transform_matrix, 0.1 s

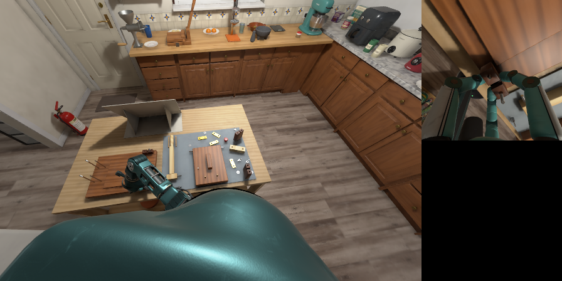R 180 443 49, 5 3 -100, 85 -53 2, 24, tips 0 -18 151, 22 12 152, -16 9 150. Base. Head 20 56. Camera 97 25 829, 52 19 -83, 34 -94 0
matrix: 0.526 0.849 0.048 0.180 0.849 -0.527 0.030 0.443 0.051 0.025 -0.998 0.049; gripper: 0.024; thumb: 0.000 -0.018 0.151; index: 0.022 0.012 0.152; middle: -0.016 0.009 0.150
base: 0.000 0.000 0.000
head: 0.348 0.979

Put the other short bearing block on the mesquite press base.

matrix: 0.526 0.849 0.049 0.180 0.849 -0.528 0.033 0.444 0.054 0.024 -0.998 0.044; gripper: 0.009; thumb: 0.000 -0.015 0.149; index: 0.010 0.006 0.147; middle: -0.011 0.006 0.148
